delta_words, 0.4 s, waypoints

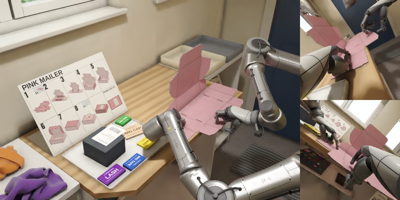R 315 785 1063, -44 84 33, -67 -55 50, 24, tips 15 22 122, 17 78 124, 7 47 80, -11 43 71. L 111 808 1028, 17 92 34, -40 38 -83, 0, tips 27 -85 101, 31 -119 131, 5 -43 69, -10 -40 63. Base. Camera 1591, 0 52 85, 100 0 0

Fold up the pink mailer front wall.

R left 3 down 6 near 3 tipaway 1 tipleft 1 close 1t500500500m500500500r500500500 L left 1 down 12 near 2 tipnear 2 tipleft 1t500501502i497525505m500500500r500500500 B500500500
